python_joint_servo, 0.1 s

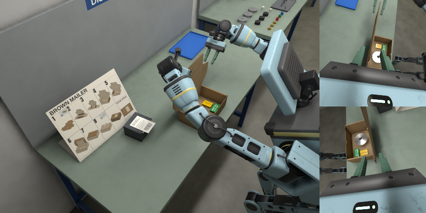R joints 130 30 -69 49 121 -94 -63, 660 -191 224, -1 71 -70, 100 1 0, 36. L joints 140 18 -70 41 123 -92 -53, 656 95 318, 2 -73 -68, -100 -2 0, 44. Torso joints 305. Base. Camera 179 958 1102, 41 -56 -72, -82 -58 -2
right.servo_j([2.268, 0.531, -1.205, 0.858, 2.108, -1.641, -1.101])
right.gripper.move(0.036)
left.servo_j([2.439, 0.320, -1.219, 0.723, 2.145, -1.614, -0.929])
left.gripper.move(0.044)
torso.move(0.305)
base.move(0.000, 0.000, 0.000)

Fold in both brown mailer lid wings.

right.servo_j([2.225, 0.535, -1.207, 0.937, 2.099, -1.573, -1.068])
left.servo_j([2.412, 0.330, -1.265, 0.814, 2.171, -1.527, -0.899])
